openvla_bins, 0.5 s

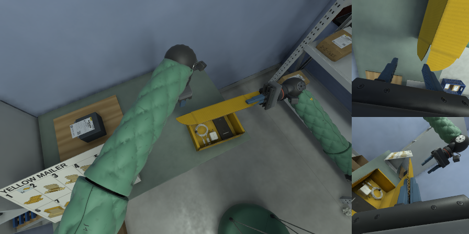R 304 -59 669, -94 32 -10, -16 -70 -70, 2. L 13 -79 630, 1 34 94, 34 89 -32, 58. Base. Camera 1655, -3 -39 -92

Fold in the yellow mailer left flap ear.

126 122 120 71 148 122 0 128 128 128 128 128 128 133 128 128 128
